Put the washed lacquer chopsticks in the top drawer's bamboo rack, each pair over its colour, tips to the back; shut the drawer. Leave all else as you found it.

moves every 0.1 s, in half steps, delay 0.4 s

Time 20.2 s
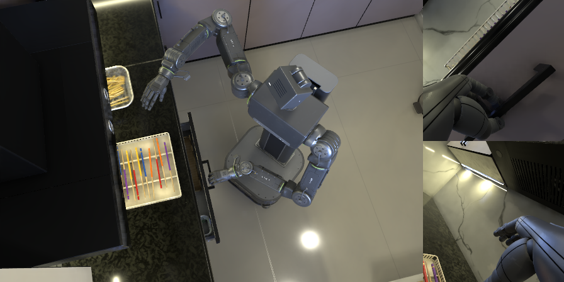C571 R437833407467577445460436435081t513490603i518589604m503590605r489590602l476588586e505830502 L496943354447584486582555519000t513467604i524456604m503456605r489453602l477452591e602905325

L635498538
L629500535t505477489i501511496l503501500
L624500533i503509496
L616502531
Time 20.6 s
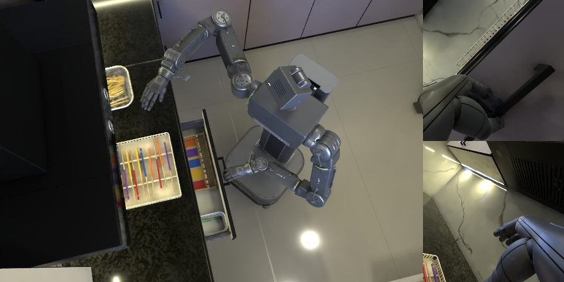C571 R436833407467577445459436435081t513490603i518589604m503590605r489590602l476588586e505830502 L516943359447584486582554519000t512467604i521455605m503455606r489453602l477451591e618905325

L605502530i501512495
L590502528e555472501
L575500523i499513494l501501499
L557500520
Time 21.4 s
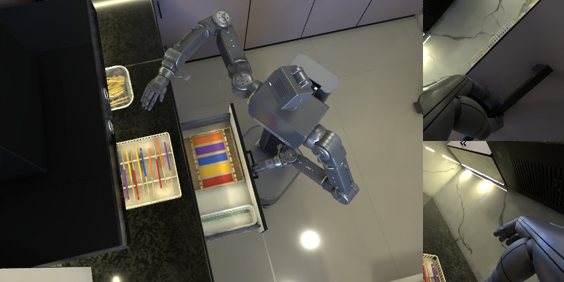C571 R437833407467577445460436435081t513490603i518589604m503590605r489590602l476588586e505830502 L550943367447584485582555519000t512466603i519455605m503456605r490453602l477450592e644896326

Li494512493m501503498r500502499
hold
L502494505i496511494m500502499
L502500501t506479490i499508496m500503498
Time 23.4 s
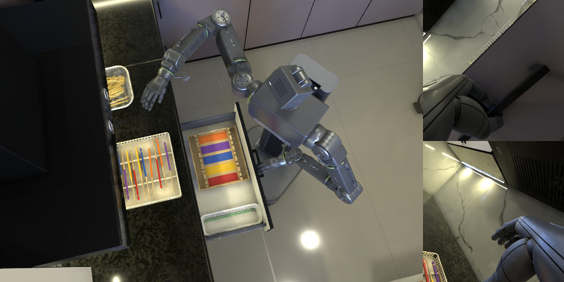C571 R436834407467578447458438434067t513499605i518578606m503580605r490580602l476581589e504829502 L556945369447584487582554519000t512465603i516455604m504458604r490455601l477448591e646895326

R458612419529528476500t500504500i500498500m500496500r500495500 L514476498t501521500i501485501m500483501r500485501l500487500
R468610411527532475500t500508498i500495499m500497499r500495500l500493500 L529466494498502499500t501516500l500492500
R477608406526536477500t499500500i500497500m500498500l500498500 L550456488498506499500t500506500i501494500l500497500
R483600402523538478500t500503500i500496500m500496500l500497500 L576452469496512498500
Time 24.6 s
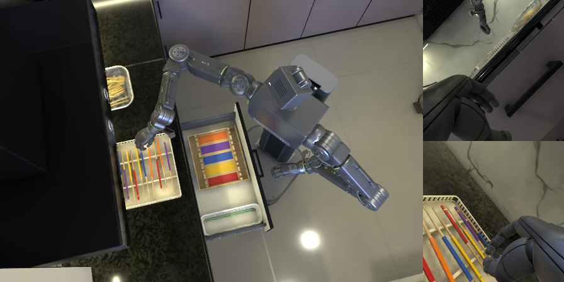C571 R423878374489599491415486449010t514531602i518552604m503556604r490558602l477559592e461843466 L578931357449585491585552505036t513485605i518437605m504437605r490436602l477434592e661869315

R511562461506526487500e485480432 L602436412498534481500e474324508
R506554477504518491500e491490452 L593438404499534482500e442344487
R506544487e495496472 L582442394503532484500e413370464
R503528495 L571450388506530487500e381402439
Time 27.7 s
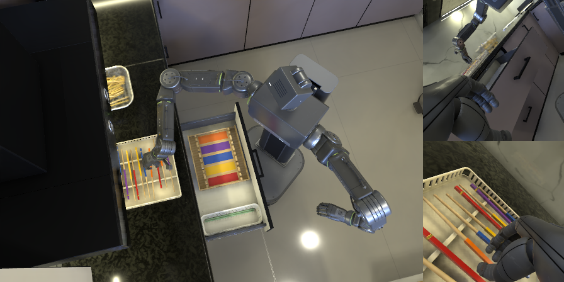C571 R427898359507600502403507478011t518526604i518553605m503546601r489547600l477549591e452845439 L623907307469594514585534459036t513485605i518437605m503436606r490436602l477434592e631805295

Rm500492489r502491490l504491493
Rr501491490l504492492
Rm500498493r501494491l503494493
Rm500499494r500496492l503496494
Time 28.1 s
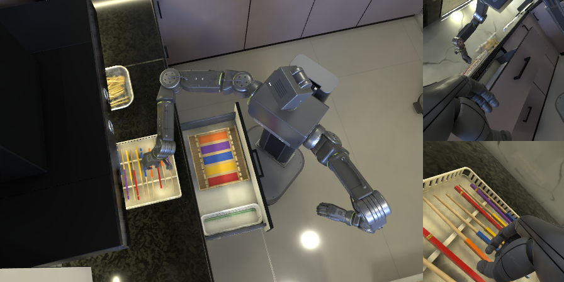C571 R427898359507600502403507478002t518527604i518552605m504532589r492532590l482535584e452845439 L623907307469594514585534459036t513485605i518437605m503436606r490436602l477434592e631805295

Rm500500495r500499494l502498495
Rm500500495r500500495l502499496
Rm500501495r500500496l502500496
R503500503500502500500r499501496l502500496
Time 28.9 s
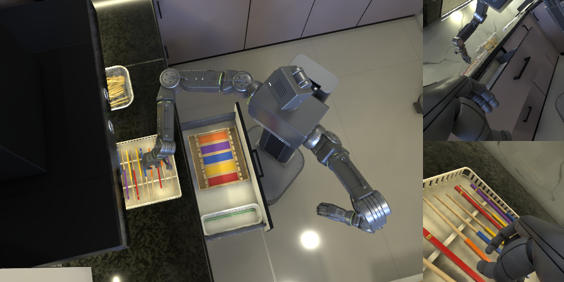C571 R427898359507600502403507478000t518527604i518552605m504525572r494521572l485524570e452845439 L623907307469594514585534459036t513485605i518437605m503436606r490436602l477434592e631805295

R506532505r500502496l502500496e498490490
R501528503r499502496l502501496e498492490 L501498503
R500522500r499502497l501501496e498494490
R500516500r499502497l501501496e499494488
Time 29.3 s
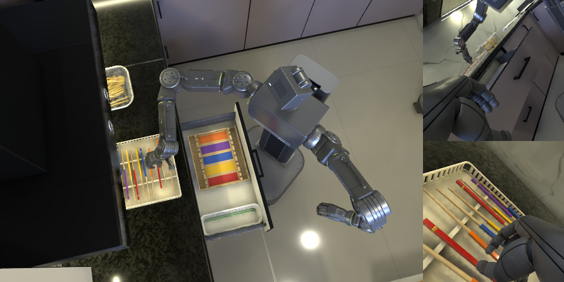C571 R430901360507600502402508481001t518527604i518552605m504528566r493522565l484524565e452845439 L623907307469594514585534459036t513485605i518437605m503436606r490436602l477434592e631805295

R500510500r499502497l501501496
Rr500502497l501501496
Rr500503497l501502496
Rr500502497l501502496
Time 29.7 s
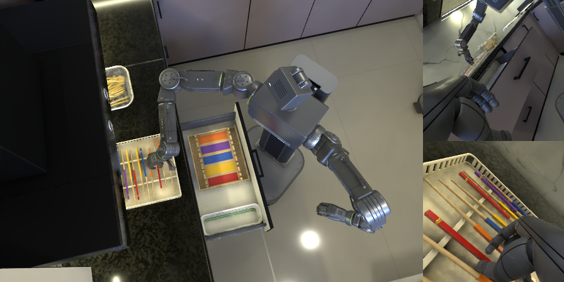C571 R431905360508600502402508482001t518527604i518552605m504529564r493524561l485524561e452843438 L623907308469594514585534459036t513485605i518437605m503436606r490436602l477434592e630805295

Rl500502497
Rl500502497
Rt499505501i500494500l500502497
Rl500502497
Ri500496500
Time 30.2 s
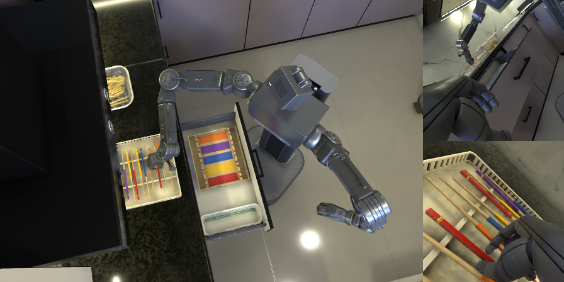C571 R431907360508600502402508482001t518527604i518552605m504529564r493528555l484527554e452843437 L623907308469594514585534459036t513485605i518437605m503436606r490436602l477434592e631805295

Rt500503499i500498500
Rt500505498i500497499
Rt501507497i500496499
Rt501507497i499494498
Rt500508497i499493498
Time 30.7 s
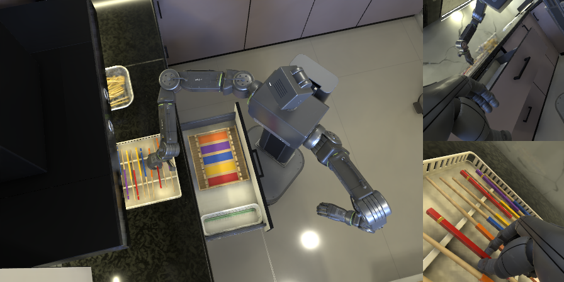C571 R431907360508600502402508482000t518530605i518548606m504529564r493528554l483529550e452843437 L623907308469594514585534459036t513485605i518437605m503436606r490436602l477434592e631805295

Rt500507498i499491497
Ri499490496
hold
hold
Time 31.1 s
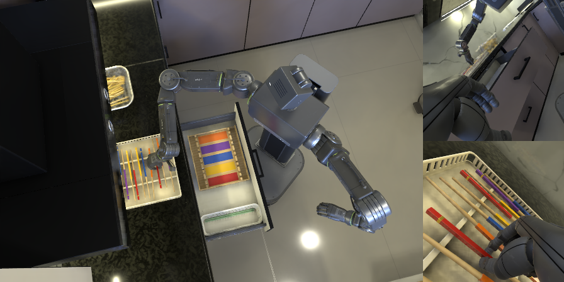C571 R431907360508600502402508482000t518532604i518549606m504529564r493528554l483530550e452843437 L623907308469594514585534459036t513485605i518437605m503436606r490436602l477434592e631805295

R502486501
R505472503500498500500
R519454498500492500500e498474504
R537442491498484499500e497458505
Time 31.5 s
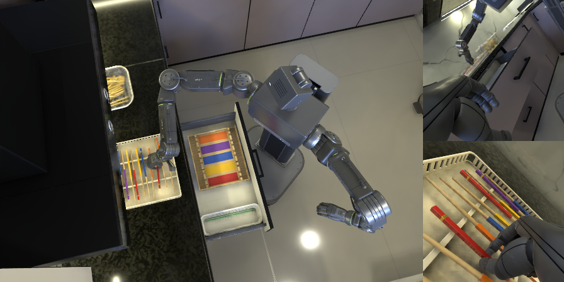C571 R431907360508600502402508482000t517531605i517547605m504529564r493528554l483530550e452843437 L623907308469594514585534459036t513485605i518437605m503436606r490436602l477434592e631805295

R563440478496472498500e500452500 Le499500502
R587446469495462497500e500460496
R606460465495454497500
R615472465495450496500
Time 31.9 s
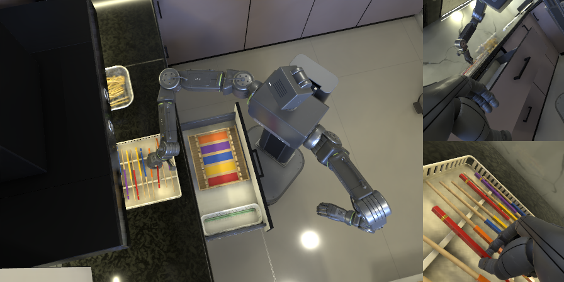C571 R431904360508600502402508481000t517531605i516547605m504529564r493528554l483530550e452841438 L623907308469594514585534459036t513485605i518437605m503436606r490436602l477434592e631805295

R621480466495450496500
R624484469495448496500
R626488474497448497500e498492475
R630492480497448497500
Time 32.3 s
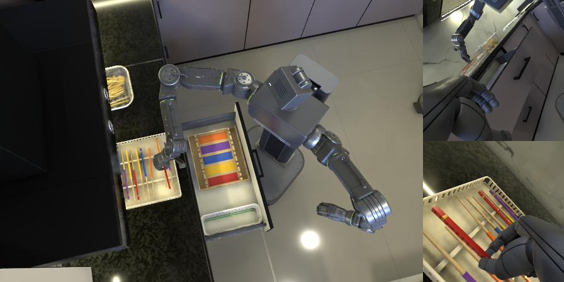C571 R442895356508600501407507464000t517531605i516547605m504529564r493528554l483530550e452835438 L623907308469594514585534459036t513485605i518437605m503436606r490436602l477434592e631805295

R634500487498448499500
R638506491498448499500
R642516493497448501500
R645528496497448503500
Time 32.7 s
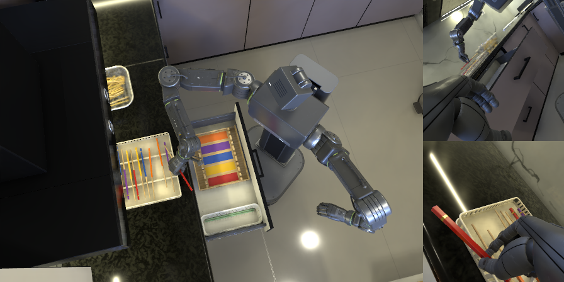C571 R461892351509600501420508440000t517531605i516547605m504529564r493528554l483530550e452834435 L623907308469594514585534459036t513485605i518437605m503436606r490436602l477434592e631805295

R641546501496450505500e505528421
R634562506493450506500e509540423 Le503500497
R614578511492450507500e510552436
R594590515489450506500
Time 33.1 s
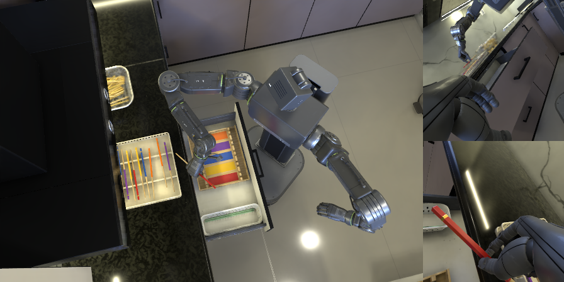C571 R479892348508600503437507422000t517531605i516547605m504529564r493528554l483530550e451834428 L623907308469594514585534459036t513485605i518437605m503436606r490436602l477434592e630805295

R570602519486450507500
R550610525487450505500
R530618531485452504500
R512622536485452504500
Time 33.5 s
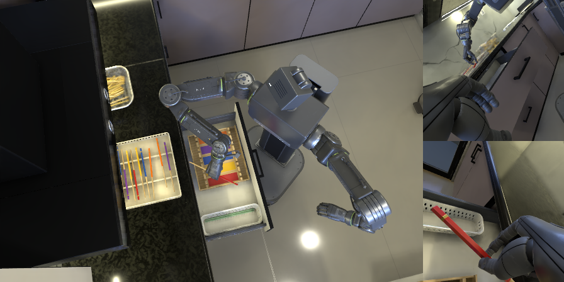C571 R502901348503600502464503407000t517531605i516547605m504529564r493528554l483530550e452839416 L623907307469594514585534459036t513485605i518437605m503436606r490436602l477434592e630805295

R499624537484454501500
R490624535485456500500
R488614532489464499500e510548544
R487600529491474500500e512542532
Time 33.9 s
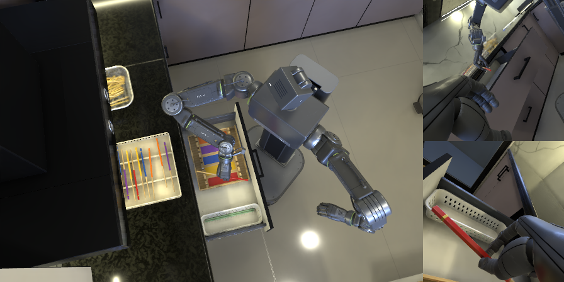C571 R511918351500600496490496401000t517531605i516547605m504529564r493528554l483530550e454852416 L623907308469594514585534459036t513485605i518437605m503436606r490436602l477434592e631805295

R489576519496484500500e511534518
R492556514e509528513
R495532506498496499500e506518505
Re504510502
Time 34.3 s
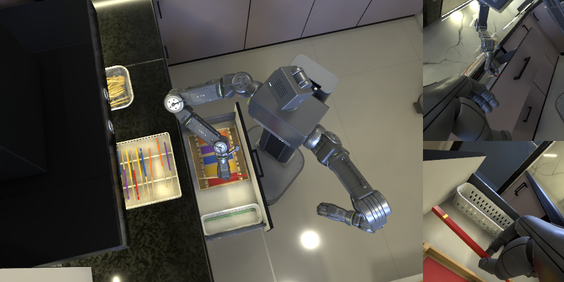C571 R511937355502599488514488402000t517531605i516546605m504529564r493528554l483530550e455861424 L623907308469594514585534459036t513485605i518437605m503436606r490436602l477434592e631805295

hold
hold
hold
R511502494507496503500
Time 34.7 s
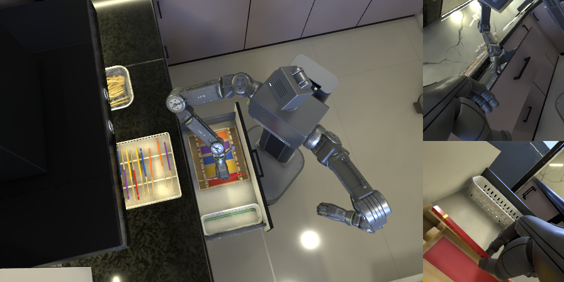C571 R510948357503599486521486403000t517531605i516546605m504529564r493528554l483530550e457866427 L623907308469594514585534459036t513485605i518437605m503436606r490436602l477434592e631805295

R524508487515492507500
R528514482516490508500
R523518484515492507500
R516522490511494505500
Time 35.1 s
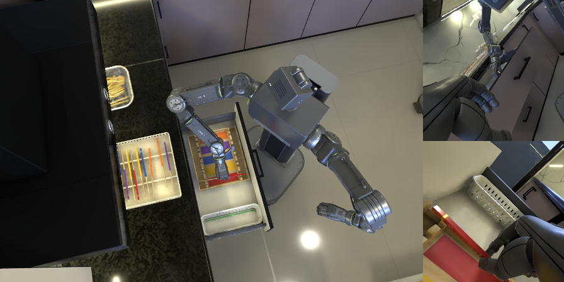C571 R510948357503599486521485403000t517531605i516546605m504529564r493528554l483530550e457867427 L623907308469594514585534459036t513485605i518437605m503436606r490436602l477434592e631805295

R509524495
R504522500
R501518503
hold
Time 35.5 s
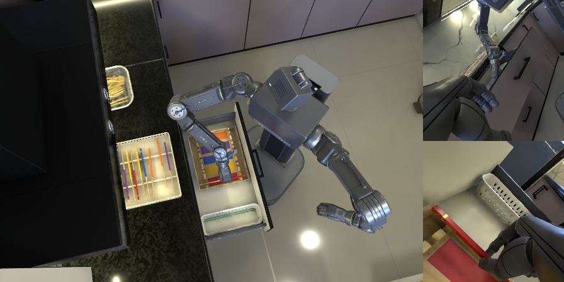C571 R513951354500600494526494404000t517531605i516546605m504529564r493528554l483530550e458866418 L623907307469594514585534459036t513485605i518437605m503436606r490436602l477434592e630805295

hold
hold
Rt500502500i502501500
Rt500503500i503501501
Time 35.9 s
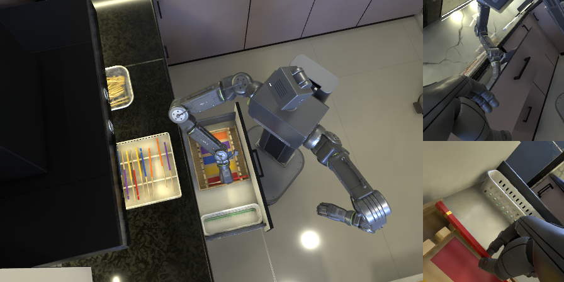C571 R514954354499600496527496404000t517531605i516546605m504529564r493528554l483530550e459867414 L623907308469594514585534459036t513485605i518437605m503436606r490436602l477434592e631805295

Rt500504500i503501501
Rt500501500i501500500
Rt500499500i499499499
Rt500498500i497497499
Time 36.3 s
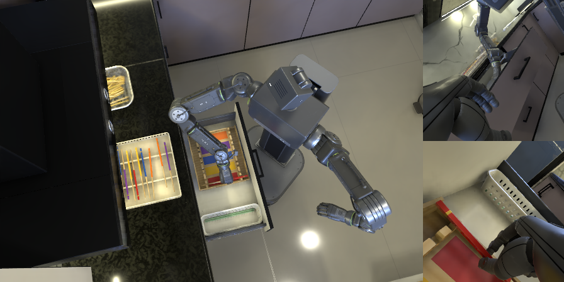C571 R514954354499600496527496404000t518532605i517547605m504529564r493528554l483530550e459868414 L623907308469594514585534459036t513485605i518437605m503436606r490436602l477434592e631805295

R501494503
R501488503i499500500
R499500502
Ri501501500
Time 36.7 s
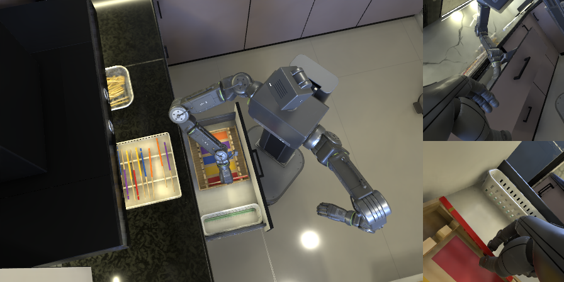C571 R514954354499600496527496404000t518533605i519547605m504529564r493528554l483530550e459868414 L623907308469594514585534459036t513485605i518437605m503436606r490436602l477434592e631805295

Rt500501500
hold
hold
R500498504
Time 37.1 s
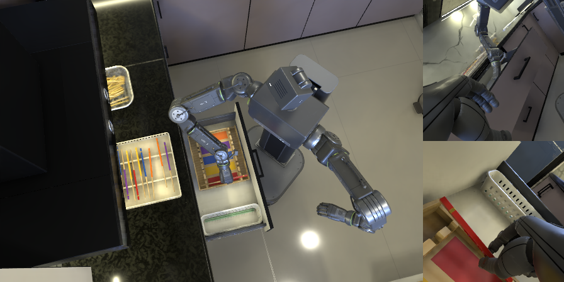C571 R514954354499600496527496404000t517532605i517547605m504529564r493528554l483530550e459868414 L623907308469594514585534459036t513485605i518437605m503436606r490436602l477434592e631805295

R498498508
R498502510
R497504507
R497508505
R498508504
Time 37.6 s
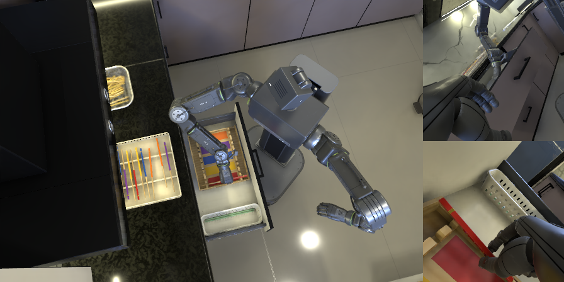C571 R514954354499600496527496404000t518532605i518547605m504529564r493528554l483530550e459868415 L623907308469594514585534459036t513485605i518437605m503436606r490436602l477434592e631805295

hold
hold
hold
hold
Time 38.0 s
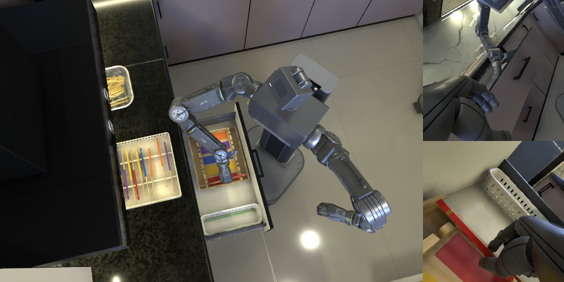C571 R513955355499600496527496404000t518532605i518547605m504529564r493528554l483530550e459868416 L623907308469594514585534459036t513485605i518437605m503436606r490436602l477434592e631805295

Rt501494500i500505500
hold
hold
hold
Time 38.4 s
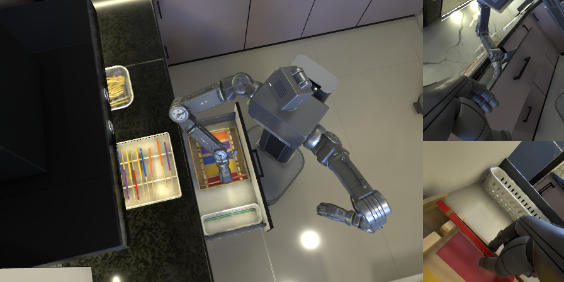C571 R513956355499600496527496404000t518532605i518547605m504529564r493528554l483530550e459869416 L623907308469594514585534459036t513485605i518437605m503436606r490436602l477434592e631805295

hold
hold
hold
hold
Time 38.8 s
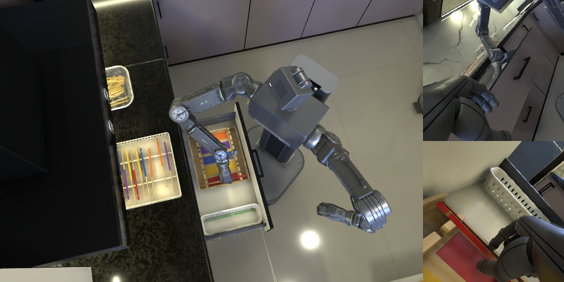C571 R513956355499600496527496404001t518527605i518552605m504529564r493528554l483530550e459869416 L623907308469594514585534459036t513485605i518437605m503436606r490436602l477434592e631805295

hold
R499498502495502497500
R499496502488506492500
R497494503484508491500i500501501
R496494505483508490500
R496494505481508489500
R496494505481508489500
R496496505
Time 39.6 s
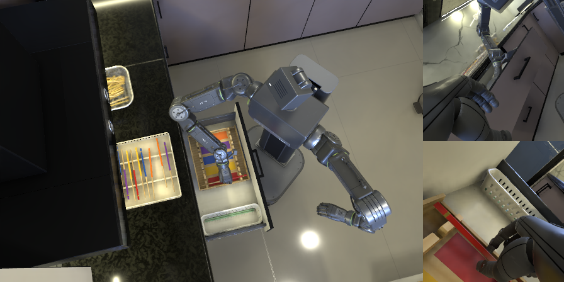C571 R513956355500600494526494404001t518527605i518551605m504529564r493528554l483530550e459870418 L623907307469594514585534459036t513485605i518437605m503436606r490436602l477434592e631805295

hold
R498498504496502498500
hold
hold
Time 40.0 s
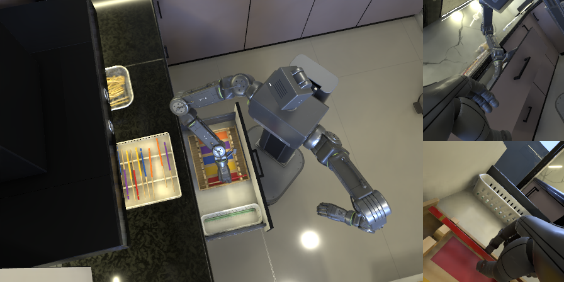C571 R513955355506598483520482404001t518527605i518552606m504529564r493528554l483530550e460874426 L623907308469594514585534459036t513485605i518437605m503436606r490436602l477434592e631805295

hold
Rt499506500i500495499
Ri500494499
hold
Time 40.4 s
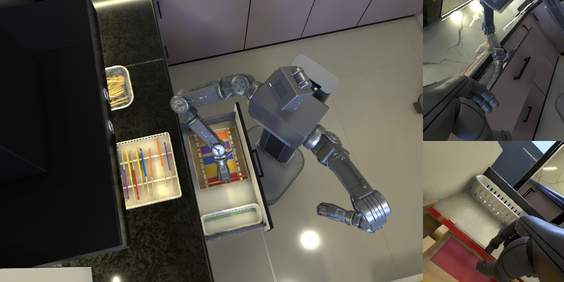C571 R513955355507598481519480404001t518527605i518552606m504529564r493528554l483530550e461875429 L623907308469594514585534459036t513485605i518437605m503436606r490436602l477434592e631805295

hold
Rt500504499i500496500
Rt500505498i499495499
Rt500506497i499493498
Rt500507497i499492497
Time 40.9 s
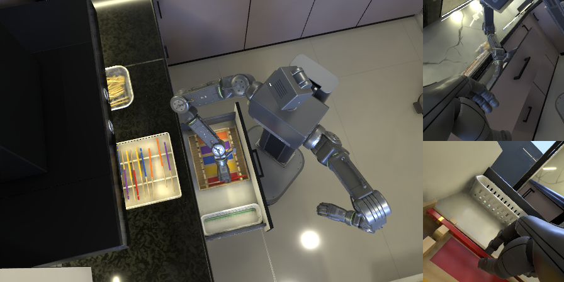C571 R513954355507598481519480404000t518531605i518548606m504529564r493528554l483530550e461875430 L623907308469594514585534459036t513485605i518437605m503436606r490436602l477434592e630805295

hold
Rt501508498
hold
hold
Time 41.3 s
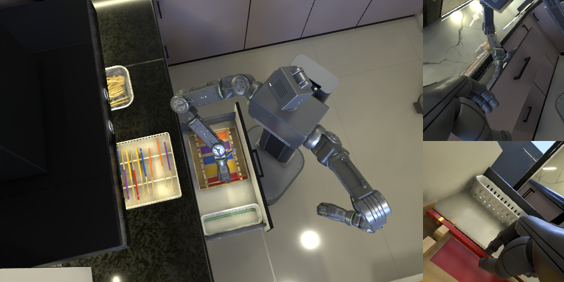C571 R513954355507598481519480404000t517531605i517548606m504529564r493528554l483530550e461875430 L623907308469594514585534459036t513485605i518437605m503436606r490436602l477434592e630805295

Rt505494499i500506500
Rt508490498i500507500
Rt509488498i499507500
Rt501496500i500503500
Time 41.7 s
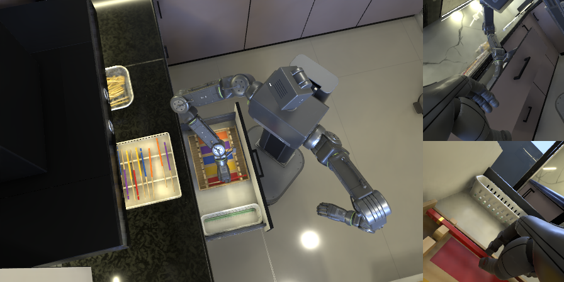C571 R513954355507598481519480404000t517531605i517547606m504529564r493528554l483530550e461875430 L623907308469594514585534459036t513485605i518437605m503436606r490436602l477434592e631805295

Rt496502502i500499500
Rt494505502i501498500
Rt496504501
hold
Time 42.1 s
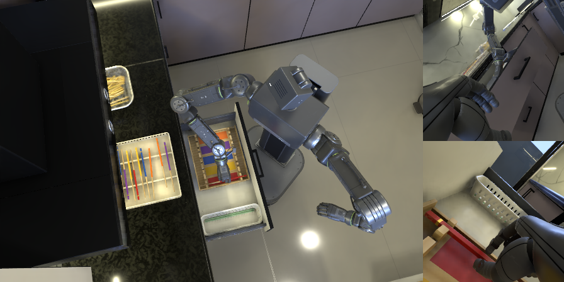C571 R513954355507598481519480404005t525523603i517554606m504529564r493528554l483530550e461875430 L623907308469594514585534459036t513485605i518437605m503436606r490436602l477434592e630805295

Rt499501500
hold
hold
R500488500
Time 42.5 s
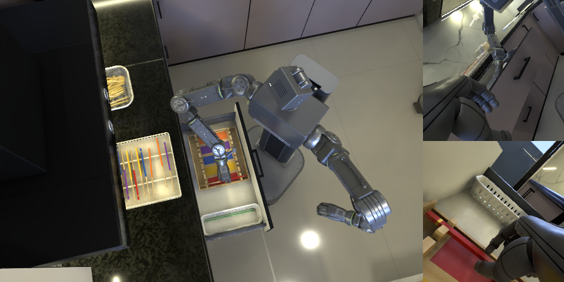C571 R513954355507598481519480404003t520526605i518553606m504529564r493528554l483530550e461875430 L623907308469594514585534459036t513485605i518437605m503436606r490436602l477434592e630805295

R496472498500502500500
R486448498500508500500e481464498
R471428496502516501500
R453408492502526501500
R435392488502536501500
R421386486502544501500
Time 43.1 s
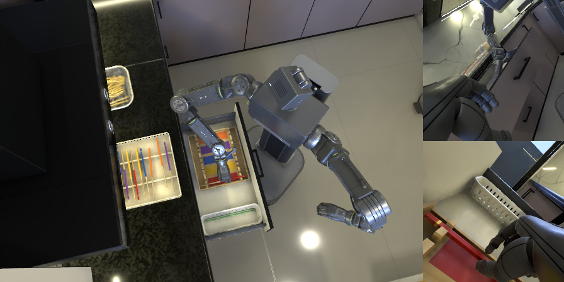C571 R513953355507598481519480404002t519526605i518552606m504529564r493528554l483530550e461874430 L623907308469594514585534459036t513485605i518437605m503436606r490436602l477434592e631805295

R413386484504550502500e478428525
R406386485504552502500e482428525
R400388487504552502500e485428524
R396388487503552499500e487430527
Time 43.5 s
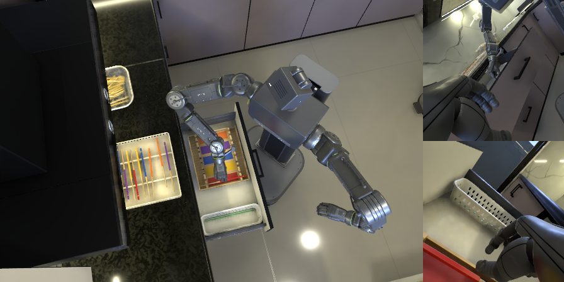C571 R506940354504598481507480402002t519526605i518552606m504529564r493528554l483530550e457866431 L623907308469594514585534459036t513485605i518437605m503436606r490436602l477434592e630805295

R391390488503552499500
R384396484500552500500
R379404482502552501500
R371416478502554501500
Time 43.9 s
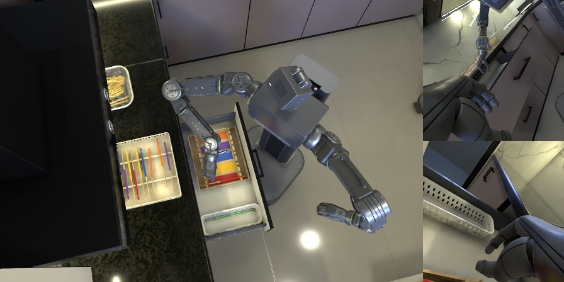C571 R492922351499598482481482404002t519526605i518552606m504529564r493528554l483530550e454854436 L623907308469594514585534459036t513485605i518437605m503436606r490436602l477434592e631805295

R367428478503554499500
R362442479503554499500e496466485
R355454480503554497500
R351466484505554498500
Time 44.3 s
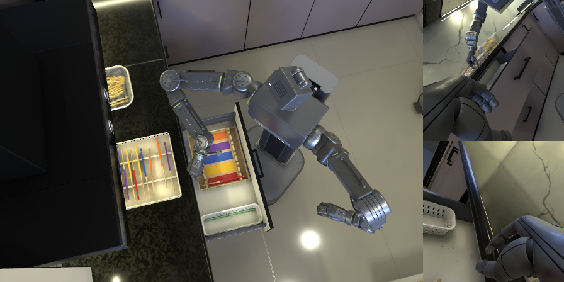C571 R475906349495599484455483412002t519526605i518552606m504529564r493528554l483530550e452845440 L623907308469594514585534459036t513485605i518437605m503436606r490436602l477434592e630805295

R347474487505554498500
R346484491505552498500
R342492494505552498500
R345504497504550495500e498498442
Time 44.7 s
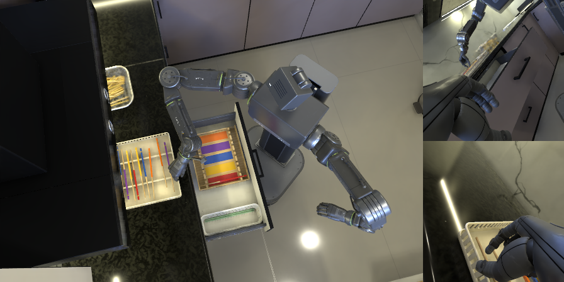C571 R454896346492599488431486429002t519526605i518552606m504529564r493528554l483530550e452840438 L623907308469594514585534459036t513485605i518437605m503436606r490436602l477434592e630805295

R352512500504548495500
R373522503503542497500
R399530504503534499500
R433534502502524501500
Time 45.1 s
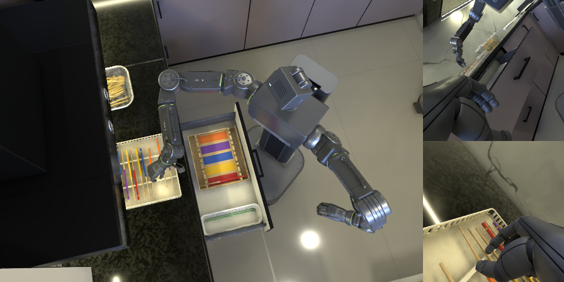C571 R430893344491599494414490451002t519526605i518552606m504529564r493528554l483530550e451838433 L623907308469594514585534459036t513485605i518437605m503436606r490436602l477434592e631805295

R462536502
R483526503
hold
hold
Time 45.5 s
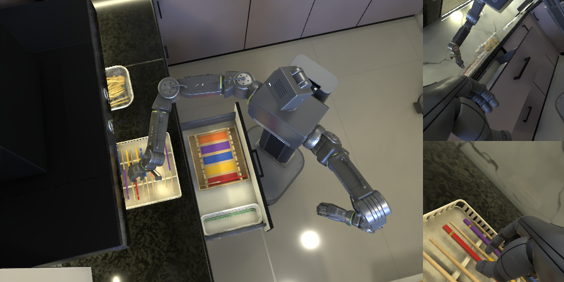C571 R409896344494600498404494472002t519526605i518552606m504529564r493528554l483530550e452839424 L623907308469594514585534459036t513485605i518437605m503436606r490436602l477434592e631805295

R499502502500500500500
hold
hold
hold
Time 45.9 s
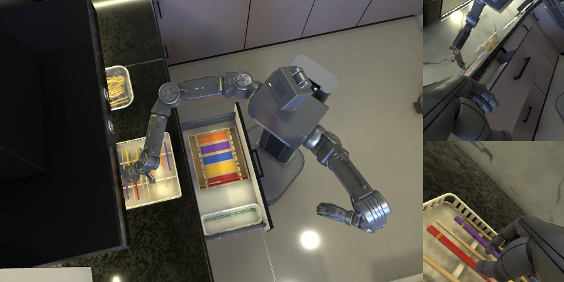C571 R405900344494600499403494478002t519526605i518552606m504529564r493528554l483530550e452841420 L623907308469594514585534459036t513485605i518437605m503436606r490436602l477434592e631805295

R506498516502502492500
R511498529504504486500
R510506531502504486500
R508518521
